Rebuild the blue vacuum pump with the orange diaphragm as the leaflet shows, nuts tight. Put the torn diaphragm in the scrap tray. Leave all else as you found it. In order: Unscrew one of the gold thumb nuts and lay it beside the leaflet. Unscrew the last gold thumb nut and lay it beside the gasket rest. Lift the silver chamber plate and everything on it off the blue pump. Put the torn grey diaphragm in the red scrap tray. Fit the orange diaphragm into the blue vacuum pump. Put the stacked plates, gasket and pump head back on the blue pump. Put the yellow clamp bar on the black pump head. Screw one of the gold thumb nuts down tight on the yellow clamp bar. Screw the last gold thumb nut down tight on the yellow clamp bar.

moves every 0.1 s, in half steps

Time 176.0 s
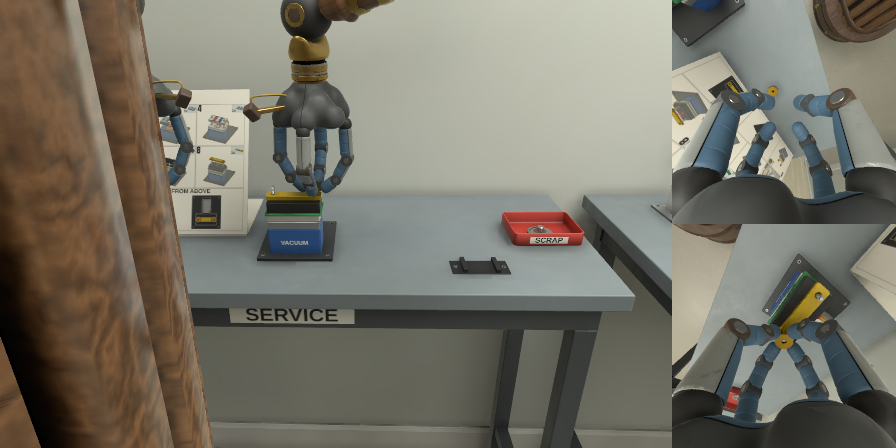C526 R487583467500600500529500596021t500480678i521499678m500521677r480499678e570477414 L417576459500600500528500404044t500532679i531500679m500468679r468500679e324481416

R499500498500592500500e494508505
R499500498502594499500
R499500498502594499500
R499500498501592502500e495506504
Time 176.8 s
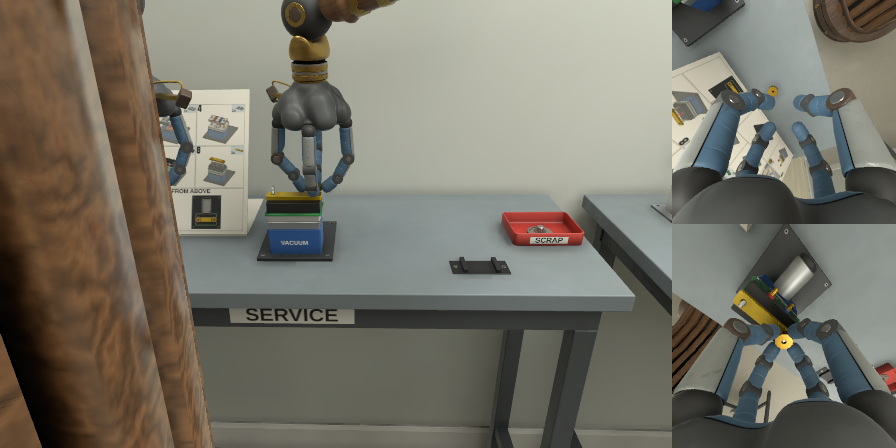C526 R487583467500600500600500495023t500479678i521500678m500521678r479499678e570479413 L417576459500600500528500404044t500532679i531500679m500468679r468500679e324481416

R499500498502542499500t500499500i501500500m500501500r499500500
R499500498500496500500t500498499i502500499m500502499r499500499
R499498498500448500500t500497499i503500499m500503499r498499499
R499498498500416500500t500494500i506500500m500506500r494500499e494498505
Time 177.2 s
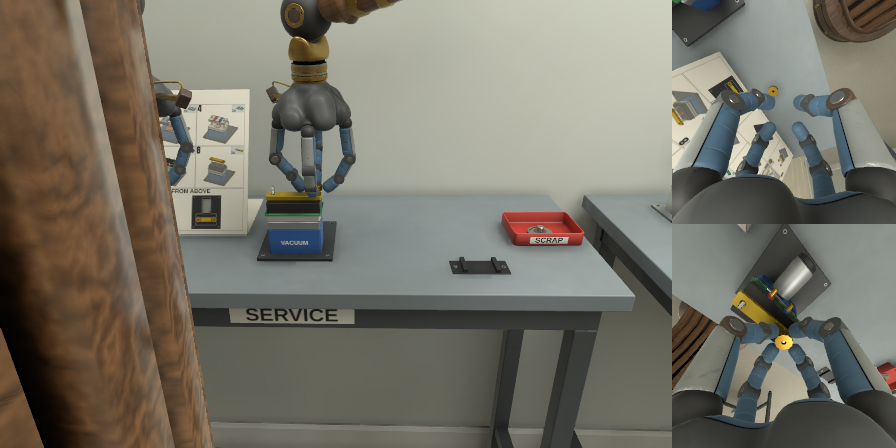C526 R487583467500600500600500502030t500475677i524500677m500525677r476499678e570480413 L417576459500600500528500404044t500532679i531500679m500468679r468500679e324481416

R499496496500406500500t500495501i505500501m500505501r493501500
R499494496500404500500r495501501e495496504
R497496497500404500500t500499501i502500501m500501501r498500501
R499496498500406500500r500500501e494500505
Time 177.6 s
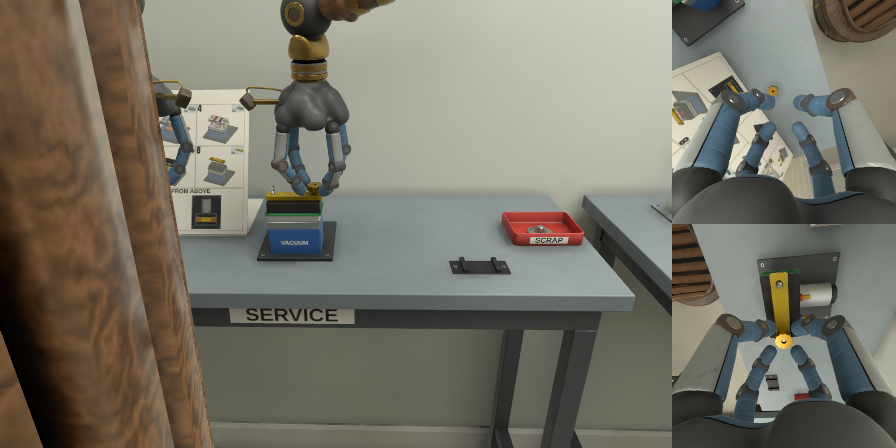C526 R487583467500600500573500569038t500471679i529500678m500529678r470500678e570478413 L417576459500600500528500404044t500532679i531500679m500468679r468500679e324481416

R499498498500406500500
R499496498500406500500e494496505
R499496496500406500500
R497496497502404499500e494498505
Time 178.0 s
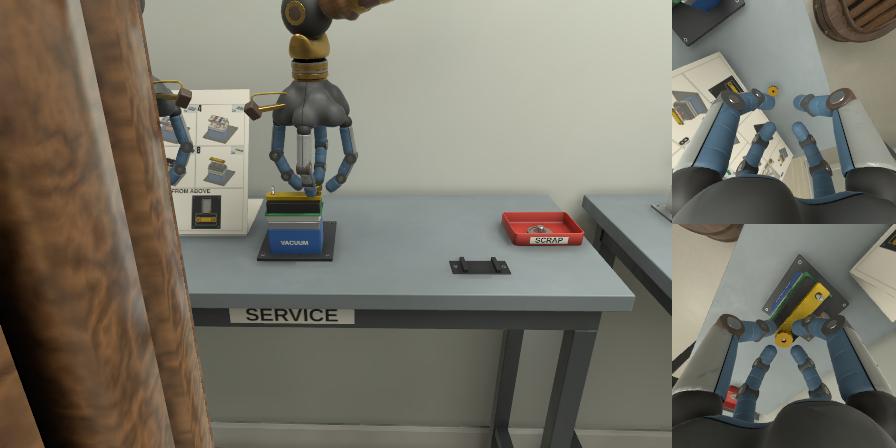C526 R487582467500600500509500600038t500471679i529500679m500529678r471500679e570477413 L417576459500600500528500404044t500532679i531500679m500468679r468500679e324481416

R497498497500404500500
R499496498499406498500e494502505
R499498498499406498500e494500505
R499498498500406500500e494500505
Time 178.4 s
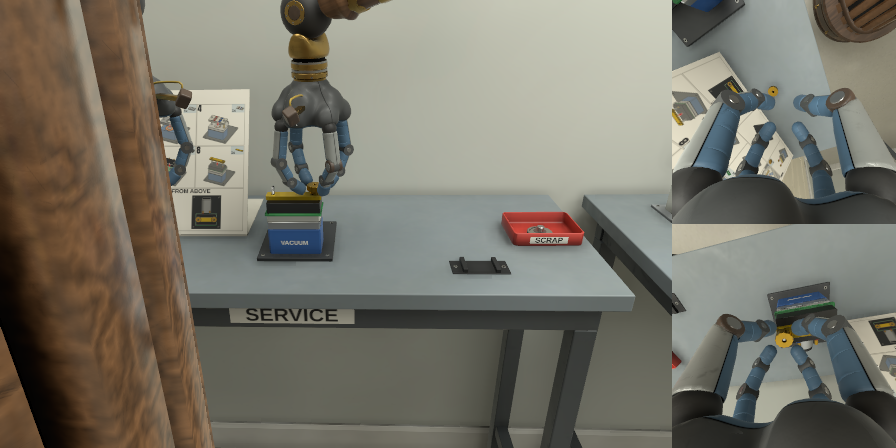C526 R487582467500600500440500580038t500471679i529500679m500529678r471500679e570477413 L417576459500600500528500404044t500532679i531500679m500468679r468500679e324481416

R497496497500406500500
R497498497500404500500e494500505
R497498497500404500500
R499496498500406500500e495502504
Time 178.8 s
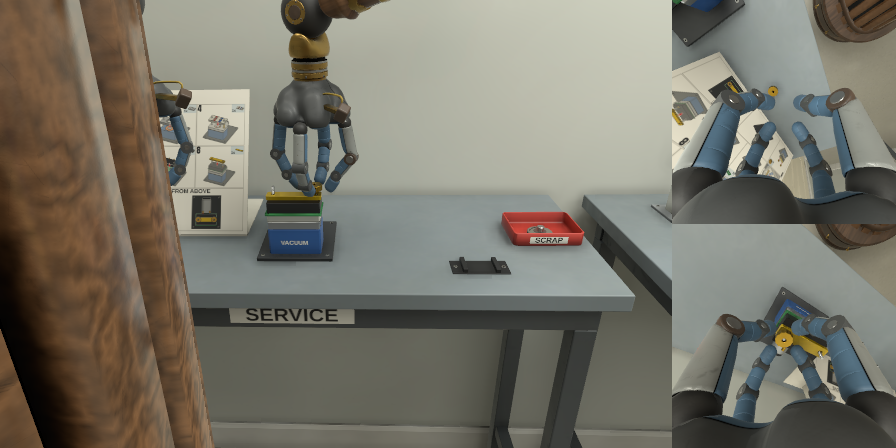C526 R487582467500600500402500519038t500471679i529500679m500529678r471500679e570476413 L417576459500600500528500404044t500532679i531500679m500468679r468500679e324481416

R499498498500406500500
R497498497502406499500e494500505
R497498497502406499500
R497498497500404500500e494502505
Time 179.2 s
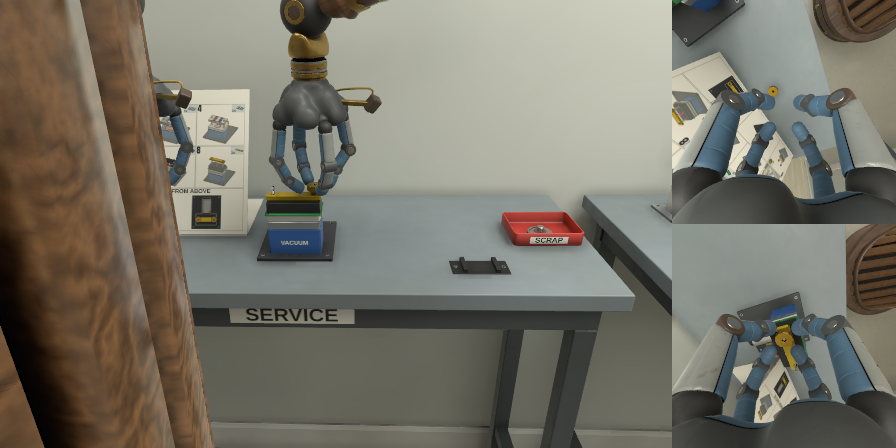C526 R487582467500600500414500449038t500471679i529500679m500529678r471500679e570476414 L417576459500600500528500404044t500532679i531500679m500468679r468500679e324481416

R499498498500404500500
R499498498500406500500e494502505
R500500497500406500500
R499498498502406499500t500502500i498500500m500499500r502500500e494502505
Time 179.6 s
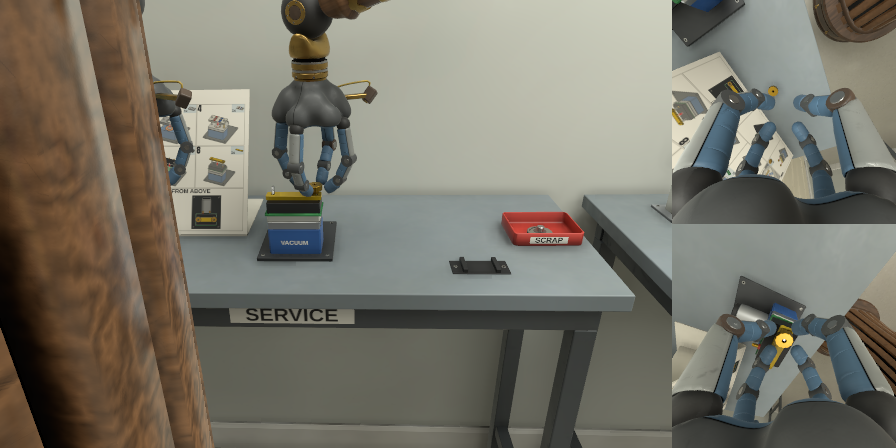C526 R487582467500600500469500405038t500471679i529500679m500529679r471500679e570476414 L417576459500600500528500404044t500532679i531500679m500468679r468500679e324481416

R497498497502406499500t500505500i496500500m500496500r505500500
R497498497500404500500i495500500e494502505
R499498496500404500500t500505500i495500500m500496500r505500500
R499498498500406500500t500505500i495500500m500495500r505500500e495502504
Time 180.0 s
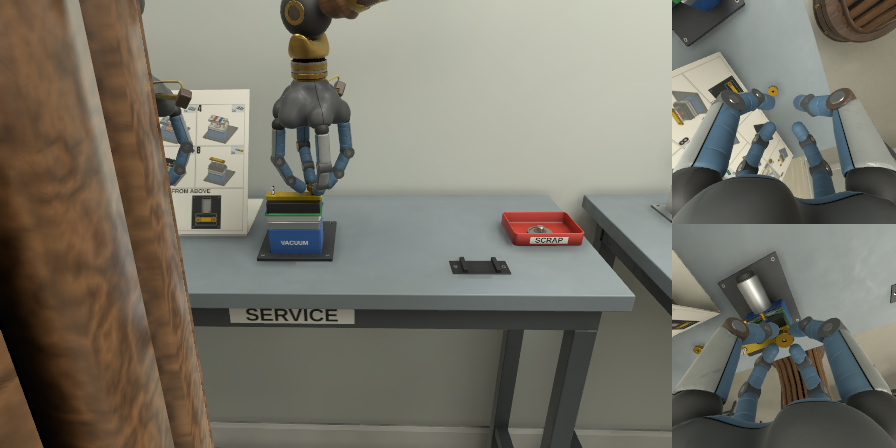C526 R487582467500600500541500409028t500477679i524500679m500525679r476500679e570475414 L417576459500600500528500404044t500532679i531500679m500468679r468500679e324481416

R499500498500428500500i495500500r505500500
R499498498500466500500t500501499i499500499m500499499r502500499
Rt500507496i489500494m501489494r511501494
Rt500514492i480500488m501480488r521501487
